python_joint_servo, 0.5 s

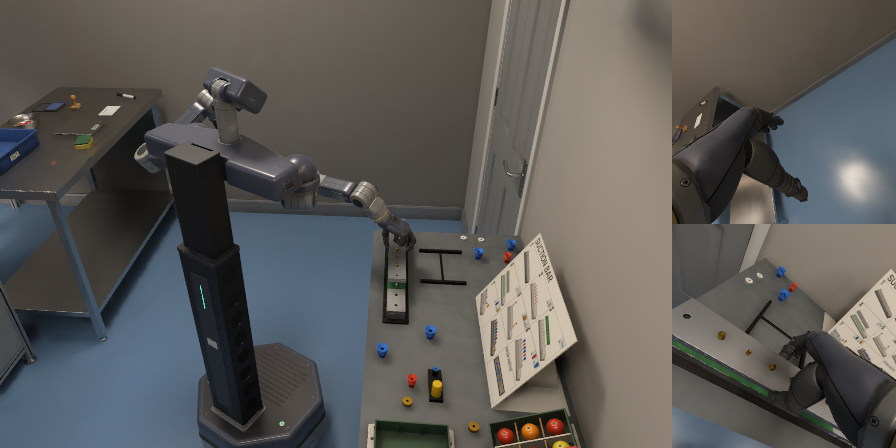R joints -36 69 98 130 -47 -67 -36, 330 -416 933, 1 0 -100, 49 -87 1, 50, tips 15 15 125, 24 79 125, 6 79 125, -10 43 56, -22 41 51. L joints 85 76 -60 109 56 -98 43, 426 450 1072, 0 -1 -100, -82 -57 0, 96, tips 15 12 123, 21 -106 124, 4 -106 125, -13 -107 122, -28 -104 102. Torso joints 577. Base. Camera -975 -1102 2023, 67 48 -56, 57 -82 -2
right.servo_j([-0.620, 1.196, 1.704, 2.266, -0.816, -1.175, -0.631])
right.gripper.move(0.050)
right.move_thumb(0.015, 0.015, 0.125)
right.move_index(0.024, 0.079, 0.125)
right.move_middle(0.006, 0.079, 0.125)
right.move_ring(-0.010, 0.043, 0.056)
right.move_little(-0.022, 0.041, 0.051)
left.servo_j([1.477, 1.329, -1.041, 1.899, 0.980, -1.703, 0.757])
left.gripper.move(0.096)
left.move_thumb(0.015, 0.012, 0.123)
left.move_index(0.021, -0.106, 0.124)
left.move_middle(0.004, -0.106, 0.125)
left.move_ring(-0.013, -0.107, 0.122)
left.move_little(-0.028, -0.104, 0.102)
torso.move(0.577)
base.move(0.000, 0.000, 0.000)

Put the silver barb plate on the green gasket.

right.servo_j([-0.646, 1.156, 1.785, 2.247, -0.738, -1.130, -0.626])
right.gripper.move(0.035)
right.move_thumb(0.018, 0.052, 0.114)
right.move_index(0.023, 0.059, 0.122)
right.move_middle(0.006, 0.061, 0.119)
right.move_little(-0.021, 0.041, 0.051)
left.servo_j([1.478, 1.327, -1.042, 1.899, 0.980, -1.702, 0.756])
